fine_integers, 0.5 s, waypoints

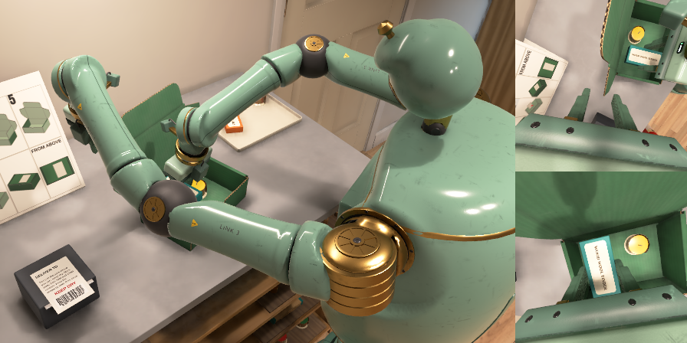R 533 46 103, 24 0 -97, 0 -100 0, 49. L 640 157 230, 6 -21 -98, -100 0 -7, 40. Base. Camera -27 719 954, 35 -65 -67, -84 -54 8
53343,4577,10264,-31171,81,-3806,4866,64033,15679,22987,21312,-21469,2954,4002,0,0,0

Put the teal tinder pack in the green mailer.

53529,4629,3097,-31162,81,-3813,4595,64107,15708,22976,21311,-21466,2950,4002,17,-20,3
